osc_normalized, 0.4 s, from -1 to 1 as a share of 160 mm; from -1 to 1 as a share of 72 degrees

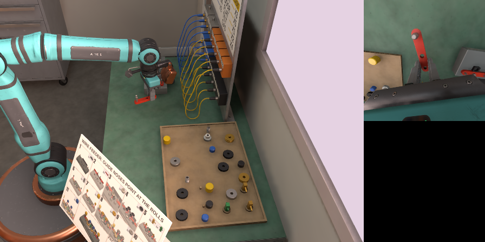R 548 -108 112, 0 -1 -100, 0 100 -1, 18. Base. Camera 192 -1101 1018, 32 63 -71, 90 -44 2

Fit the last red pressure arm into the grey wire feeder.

[0.140, 0.473, 0.042, 0.000, 0.002, 0.228, 0.99, 0.000, 0.000, 0.000]
